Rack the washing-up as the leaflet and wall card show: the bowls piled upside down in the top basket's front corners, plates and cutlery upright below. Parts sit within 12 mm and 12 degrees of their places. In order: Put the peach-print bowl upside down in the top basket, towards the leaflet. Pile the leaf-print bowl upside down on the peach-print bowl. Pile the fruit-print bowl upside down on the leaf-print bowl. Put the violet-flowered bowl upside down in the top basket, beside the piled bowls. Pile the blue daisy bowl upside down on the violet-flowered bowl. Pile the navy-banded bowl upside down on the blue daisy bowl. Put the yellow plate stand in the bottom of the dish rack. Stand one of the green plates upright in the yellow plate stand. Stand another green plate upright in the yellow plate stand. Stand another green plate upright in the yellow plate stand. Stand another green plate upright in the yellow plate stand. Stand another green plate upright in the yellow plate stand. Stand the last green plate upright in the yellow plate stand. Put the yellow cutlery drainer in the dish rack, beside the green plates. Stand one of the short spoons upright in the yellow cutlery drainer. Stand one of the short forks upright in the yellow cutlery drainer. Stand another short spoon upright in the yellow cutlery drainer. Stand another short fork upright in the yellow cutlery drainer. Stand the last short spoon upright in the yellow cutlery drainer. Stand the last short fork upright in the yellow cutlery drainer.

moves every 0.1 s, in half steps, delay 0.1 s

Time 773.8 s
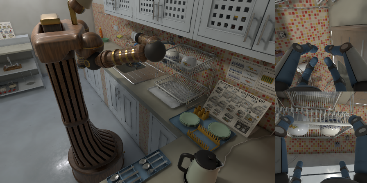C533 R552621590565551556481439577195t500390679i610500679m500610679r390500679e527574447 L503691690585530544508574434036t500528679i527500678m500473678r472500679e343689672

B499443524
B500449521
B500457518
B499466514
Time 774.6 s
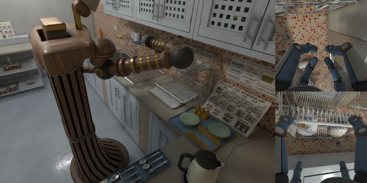C533 R563621575559551562474439575195t500390679i610500679m500610679r390500679e549574433 L504691670580530552514575435036t500528679i527500678m500473678r472500679e345689641

hold
hold
hold
R512528464494502506500t500502500i499500500m500498500r502500500
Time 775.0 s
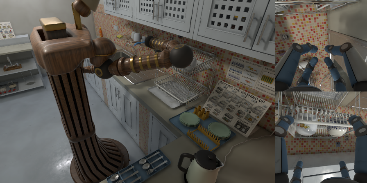C533 R563621576560551562474439575195t500390679i610500679m500610679r390500679e549574433 L504691671580530552514574435036t500528679i527500678m500473678r472500679e345689641

R525556434486504516500t500507500i493500500m500493500r507500500
R526562420483504519500t500512501i488500500m500488500r512500500e471502438
R524560419483502519500t500511500m500489499r511500499e466494442
R522558420483502519500t500509500i490500499m500489499r510500499e465492445
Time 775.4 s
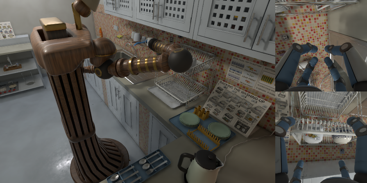C533 R568633562555563555482445581181t500400679i600500680m500601679r399500679e543575420 L504691671580530552514574435036t500528679i527500678m500473678r472500679e345689641

R522558420483504519500i490500500m500489500r511500500e468494452
R520562420483504519500t500504500i489500500m500488500r512500500e472500457
R522566420483504519500t500505500i489500500m500487500r512500500e474502463
R526564420483504517500t500507500i489500500m500488500r512500500e478502468
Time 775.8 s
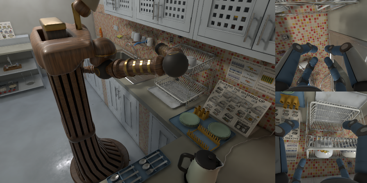C533 R572648544546576546491453588160t500407679i588500679m500587679r413500679e535575409 L504691671580530552514574435036t500528679i527500678m500473678r472500679e346689641

R531562421483504517500t500508500i489500500m500488500r512500500e481498477
R531560421483504519500t500509500i489500500m500487500r512500500
R528560420485504516500t500509500i489500500m500488500r512500500
R524562419485506516500t500509500i488500500m500488500r512500500
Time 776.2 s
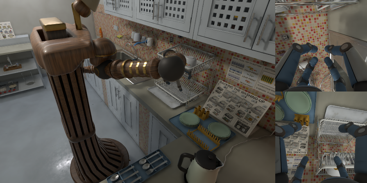C533 R579662526536587535499463593135t500417679i575500679m500572679r427500679e531576402 L504691671580530552514574435036t500528679i527500678m500473678r472500679e346689641

R522564420486506516500t500509500i488500500m500488500r512500500e493514486
R524562421488504513500t500509500i488500500m500488500r512500500e493516488
R529560421487506511500t500510500i488500500m500488500r512500500e495520487
R528558420489506510500t500512500i488500500m500488500r512500500e493522486
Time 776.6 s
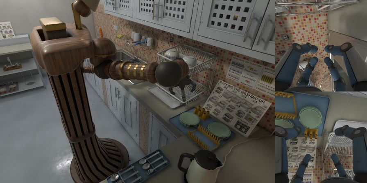C533 R585677508527593525506472596110t500429679i562500679m500559679r441500679e528581398 L504691671580530552514574435036t500528679i527500678m500473678r472500679e346689641

R526558420491506510500t500512500i487500500m500488500r512500500e492524484
R523560423493506509500t500512500i487500500m500488500r512500500e495530487
R524560425492506507500t500512500i487500500m500488500r512500500e495528487
R525562423492506507500t500513500i487500500m500488500r512500500e495530487
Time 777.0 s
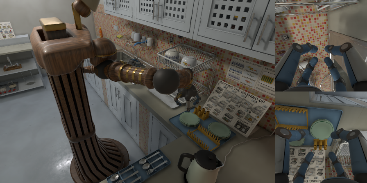C533 R591691490521596518512479597082t500443679i547500679m500545679r454500679e526587394 L504691671580530552514575435036t500528679i527500678m500473678r472500679e346689641

R527562422494506506500t500513500i487500500m500488500r512500500e495536487
R529560421493508505500t500513500i487500500m500488500r512500500e500532494
R530560423493508505500t500513500i488500500m500493500r511500500
R531560423494506506500t500513500i493500500m500494500r506500500
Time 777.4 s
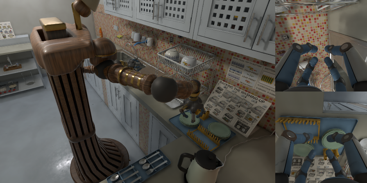C533 R598706472516598513518484597052t500459679i532500680m500531679r468500679e524595391 L504691671580530552514575435036t500528679i527500678m500473678r472500679e346689641

R530560423494506506500t500513500i495500500m500496500r505500500
R527562422491506505500t500504498i492500496m500491497r508500497e508536504
R525558427493506505500t500502499i499500499m500498499r502500499e508532505
R514534457t500502500
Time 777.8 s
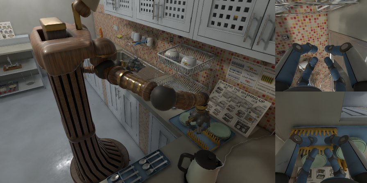C533 R605720454511599508523490597033t500471678i524500678m500524678r476500678e525604390 L504691671580530552514575435036t500528679i527500678m500473678r472500679e346689641

Rm500503501r497500501
R496494499497500499500
hold
R496500501
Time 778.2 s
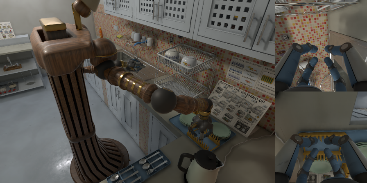C533 R606723451510599507524491597032t500474679i526500678m500526678r475500678e525604390 L504691671580530552514575435036t500528679i527500678m500473678r472500679e346689641

R496518501
R496534501498502501500
R495538504
R498534505497500499500e513522512
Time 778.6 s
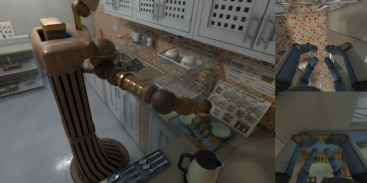C533 R605728451510599506525492597032t500474679i526500678m500526678r474500679e526609391 L504691671580530552514575435036t500528679i527500678m500473678r472500679e346689641

R495528504e507514508
R492518503e506512506
R496506499e506506506
R496500501
